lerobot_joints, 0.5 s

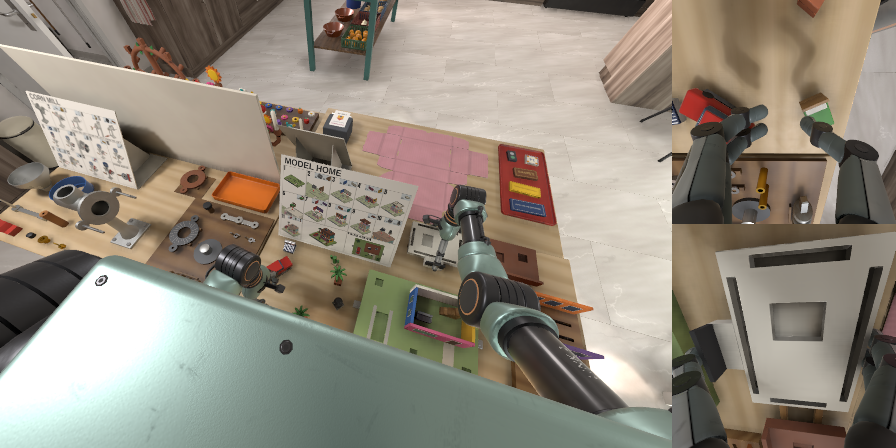R joints 37 -3 42 -2 -87 3, 561 -206 15, -14 0 -99, 99 0 -14, 126, tips 0 -92 135, 12 88 138, -12 88 138. L joints -34 15 127 12 -92 6, 234 276 48, 0 0 -100, -100 5 0, 35, tips 0 27 145, 12 -25 146, -12 -26 146. Torso joints 822. Base. Camera 117 21 769, 49 15 -86, 30 -96 0
{"right_j1.pos": 37.2, "right_j2.pos": -3.2, "right_j3.pos": 42.0, "right_j4.pos": -2.5, "right_j5.pos": -87.1, "right_j6.pos": 2.7, "right_grip.pos": 100, "right_thumb_x.pos": 0.0, "right_thumb_y.pos": -91.6, "right_thumb_z.pos": 134.7, "right_index_x.pos": 11.5, "right_index_y.pos": 87.9, "right_index_z.pos": 137.6, "right_middle_x.pos": -11.5, "right_middle_y.pos": 87.6, "right_middle_z.pos": 138.4, "left_j1.pos": -34.4, "left_j2.pos": 14.7, "left_j3.pos": 127.4, "left_j4.pos": 12.2, "left_j5.pos": -92.2, "left_j6.pos": 6.2, "left_grip.pos": 28, "left_thumb_x.pos": 0.0, "left_thumb_y.pos": 26.8, "left_thumb_z.pos": 144.8, "left_index_x.pos": 11.5, "left_index_y.pos": -25.5, "left_index_z.pos": 146.1, "left_middle_x.pos": -11.5, "left_middle_y.pos": -26.0, "left_middle_z.pos": 146.3, "t1.pos": 821.9, "forward.pos": 0.0, "left.pos": 0.0, "turn_left.pos": 0.0}

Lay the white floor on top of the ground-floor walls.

{"right_j1.pos": 34.1, "right_j2.pos": -3.3, "right_j3.pos": 50.2, "right_j4.pos": -2.6, "right_j5.pos": -92.3, "right_j6.pos": 2.4, "right_grip.pos": 100, "right_thumb_x.pos": 0.0, "right_thumb_y.pos": -69.1, "right_thumb_z.pos": 145.2, "right_index_x.pos": 11.5, "right_index_y.pos": 70.7, "right_index_z.pos": 145.5, "right_middle_x.pos": -11.5, "right_middle_y.pos": 70.2, "right_middle_z.pos": 145.7, "left_j1.pos": -34.5, "left_j2.pos": 14.8, "left_j3.pos": 127.5, "left_j4.pos": 12.3, "left_j5.pos": -92.1, "left_j6.pos": 6.2, "left_grip.pos": 28, "left_thumb_x.pos": 0.0, "left_thumb_y.pos": 27.6, "left_thumb_z.pos": 144.7, "left_index_x.pos": 11.5, "left_index_y.pos": -25.2, "left_index_z.pos": 146.1, "left_middle_x.pos": -11.5, "left_middle_y.pos": -25.2, "left_middle_z.pos": 146.3, "t1.pos": 821.9, "forward.pos": -0.1, "left.pos": 0.1, "turn_left.pos": 0.0}
